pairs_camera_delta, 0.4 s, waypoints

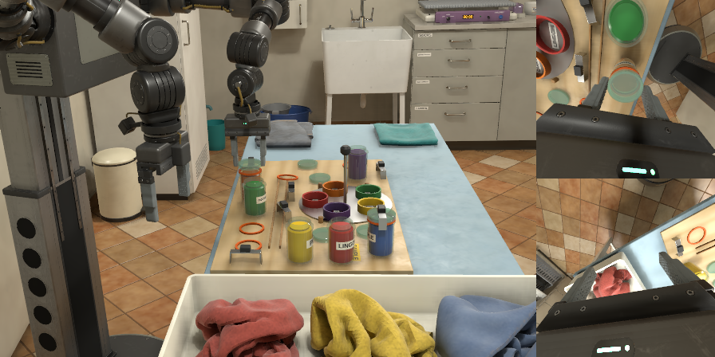R -180 42 1173, 4 93 36, 35 -35 87, 110. L -48 -45 1657, 4 93 36, -100 0 8, 58. Base. Camera 1522, -4 -93 -36

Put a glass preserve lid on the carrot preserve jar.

R: position x=+0 y=+0 z=+0 | L: position x=+0 y=+10 z=+4 grip=+14 | base forward=+0 left=+0 turn_left=+0.0
